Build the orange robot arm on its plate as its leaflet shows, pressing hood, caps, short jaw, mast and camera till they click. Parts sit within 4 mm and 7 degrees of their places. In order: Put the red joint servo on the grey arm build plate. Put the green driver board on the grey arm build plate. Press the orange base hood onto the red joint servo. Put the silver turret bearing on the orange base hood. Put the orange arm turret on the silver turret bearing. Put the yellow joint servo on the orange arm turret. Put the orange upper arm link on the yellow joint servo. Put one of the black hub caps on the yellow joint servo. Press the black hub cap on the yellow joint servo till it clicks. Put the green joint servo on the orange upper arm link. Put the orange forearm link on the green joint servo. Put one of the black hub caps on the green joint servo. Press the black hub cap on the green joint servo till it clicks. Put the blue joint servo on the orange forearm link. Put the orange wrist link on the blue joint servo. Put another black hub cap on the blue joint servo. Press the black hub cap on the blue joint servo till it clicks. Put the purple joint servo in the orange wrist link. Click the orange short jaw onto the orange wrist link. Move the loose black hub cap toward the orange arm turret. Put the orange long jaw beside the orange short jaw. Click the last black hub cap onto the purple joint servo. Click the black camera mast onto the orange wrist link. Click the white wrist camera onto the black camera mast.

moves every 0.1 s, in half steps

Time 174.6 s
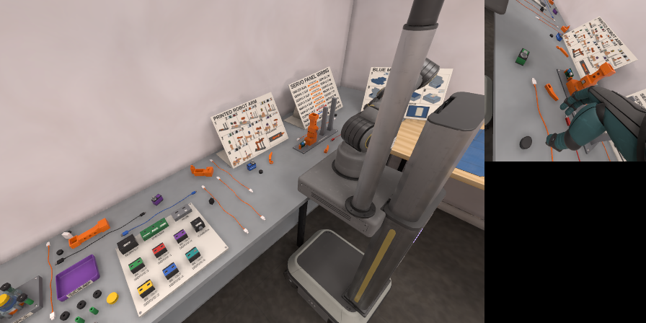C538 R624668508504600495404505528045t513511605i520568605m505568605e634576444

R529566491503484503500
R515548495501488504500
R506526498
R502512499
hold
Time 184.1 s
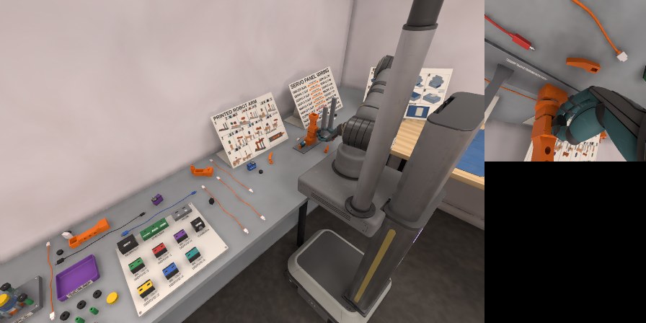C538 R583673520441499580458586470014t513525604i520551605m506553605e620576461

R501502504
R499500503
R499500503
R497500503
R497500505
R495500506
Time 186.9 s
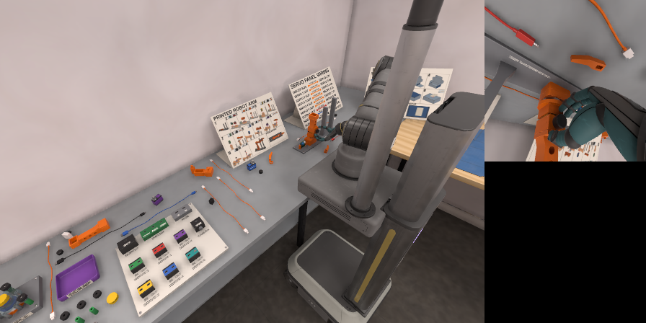C538 R582673522441499580458586470034t513516604i521563606m506563605e620576462

R517498480
R523498474
R523500474
R516500483
hold
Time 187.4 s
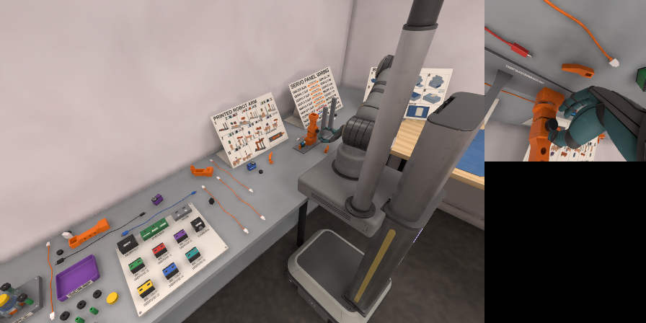C538 R586673517441499580458586470034t513516604i521563606m506563605e621575460

hold
hold
R493500490490510507500t500497500i499502500m500502500
R484498482482520516500t500492500i499507500m500508500e507494489
R473498481475528522500t500487500i500513500m500513500
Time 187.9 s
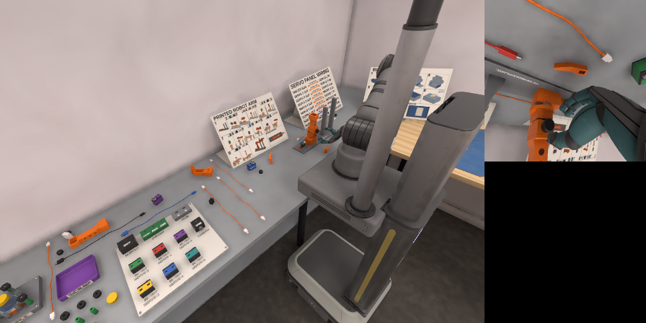C538 R585673515447501585451581468043t513512605i520567606m506567605e621574459

R467498489475530522500t500483500i500516500m500517500
R465498496475530522500t500484500i500515500m500515500
R465496502477530520500
R468494506479532519500
R469492509479534519500
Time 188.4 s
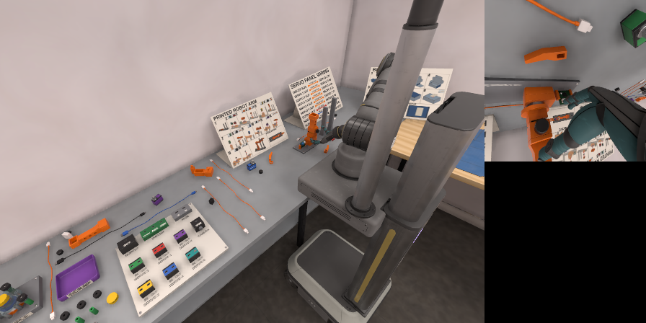C538 R579672515466509593433567469078t513494605i520585606m506584605e621573459

R472492511481536519500
R474492510481536519500
R476492512482536516500
R479492513484538515500
R481492514486538515500
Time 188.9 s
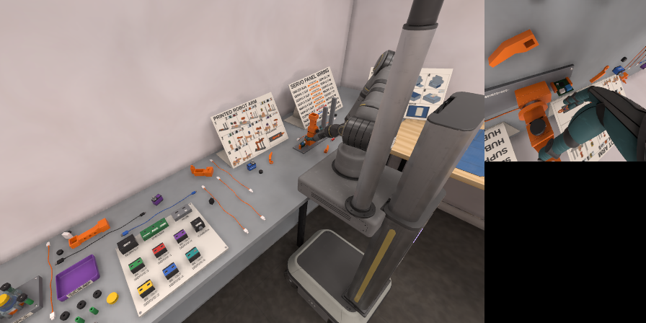C538 R573670519494521597416551484078t513494605i520585606m506584605e618571459

R483492514488540514500
R485492513488540514500
R485492513490542514500e480498510
R485494511492542515500e479502513
R486494510496542514500e476504518
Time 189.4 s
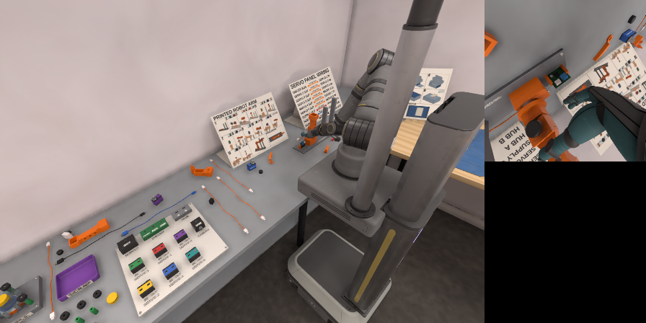C538 R571669522522530593409541508078t513494605i520585606m506584605e614570461

R486496509498542513500e472508523
R488496508500542513500
R489498505502542514500
R489500505506542513500
R490502503509542514500
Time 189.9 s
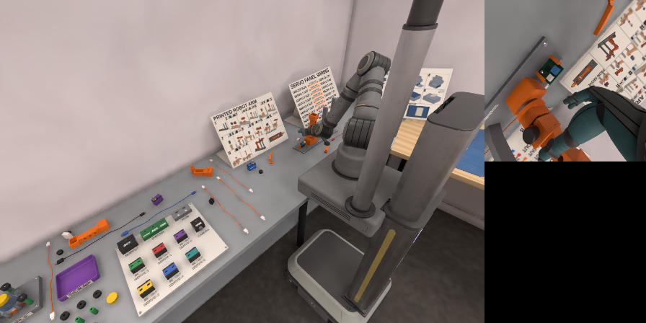C538 R570668523547532582413530538078t513494605i520585606m506584605e608573467

R490502501510542514500e484542536
R492502500513540515500
R491502499515538516500
R491504499519536515500
R494504500522536516500
